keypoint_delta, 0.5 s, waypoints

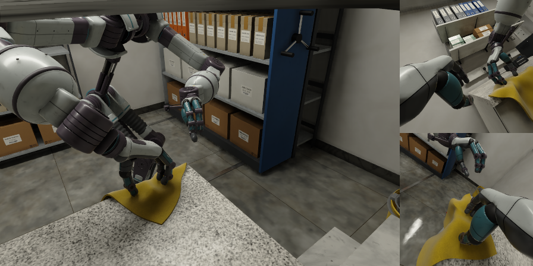R -157 457 552, 1 100 1, 80 -1 60, 63, tips 19 16 153, 30 99 155, 6 100 154. L -30 403 737, 15 53 -83, -9 85 52, 40, tips 21 -28 153, 30 -88 155, 6 -88 154. Camera 1339, -2 48 87, 100 3 0

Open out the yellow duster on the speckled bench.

R499504499503500505496500499t503500500i500499500m500500500 L500500499t500501500i500501500m500501500
